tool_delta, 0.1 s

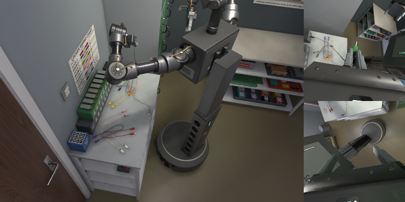R 310 869 1414, -8 83 -55, 3 55 83, 110. L -73 840 1168, 48 69 54, 88 -34 -34, 11. Base. Camera 1348, 3 77 63, 100 -5 0

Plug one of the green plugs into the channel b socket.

R500500500 L502502497500501500489 B500500500
